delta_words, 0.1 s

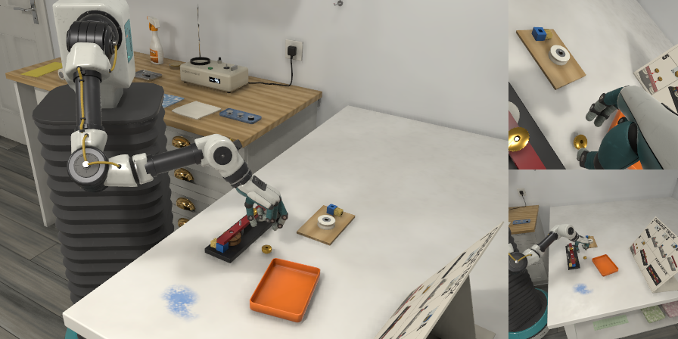R 31 748 1118, 0 100 0, 99 0 -15, 39, tips 15 20 124, 24 73 125, 7 73 125, -10 40 66, -22 39 59. Base. Camera 825, 0 47 88, 100 -1 0

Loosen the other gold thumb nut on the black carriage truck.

R left 4 up 1 away 13 cw 10 close 1t500500500i500501500m500500500r500500499l500500500 B500500500
